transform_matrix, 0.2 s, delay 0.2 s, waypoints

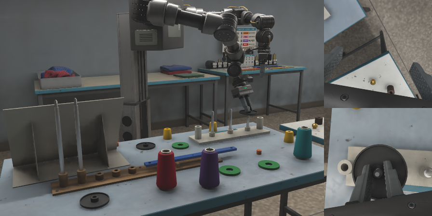R 529 -27 127, 39 -23 -89, -51 -86 0, 20. L 573 263 273, 0 0 -100, 0 100 0, 110. Camera 649 -1589 485, -34 91 -22, 94 35 -2
right matrix: 0.766 -0.512 0.388 0.529 -0.457 -0.859 -0.231 -0.027 0.451 -0.001 -0.892 0.127; gripper: 0.020
left matrix: -1.000 0.000 -0.001 0.573 0.000 1.000 0.000 0.263 0.001 0.000 -1.000 0.273; gripper: 0.110

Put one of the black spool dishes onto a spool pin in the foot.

right matrix: 0.767 -0.511 0.388 0.529 -0.457 -0.859 -0.229 -0.027 0.451 -0.001 -0.893 0.116; gripper: 0.013
left matrix: -1.000 -0.005 -0.001 0.573 -0.005 1.000 0.000 0.263 0.001 0.000 -1.000 0.273
